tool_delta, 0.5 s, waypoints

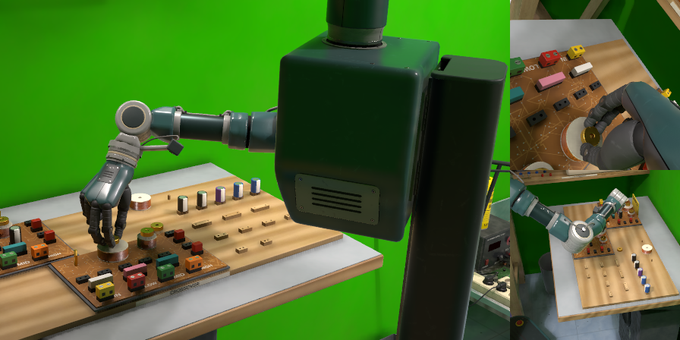R -240 645 1292, 0 100 0, -42 1 -91, 17, tips 14 29 124, 23 61 125, 5 62 125, -10 40 62, -21 40 56. Base. Camera 705, 2 36 93, 100 -4 0

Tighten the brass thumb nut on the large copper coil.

R500501501500500619485t503519494i498489496m500491496r500500496l500501497 B500500500
